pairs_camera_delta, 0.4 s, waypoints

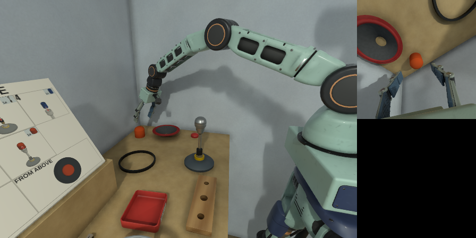R -197 -12 960, -35 76 55, -61 26 -75, 90. Base. Camera 455, -1 -94 -35

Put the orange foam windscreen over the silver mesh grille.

position x=-15 y=+20 z=+22 rotation rx=+2.3 ry=-3.5 rz=-1.2 | base forward=+0 left=+0 turn_left=+0.0
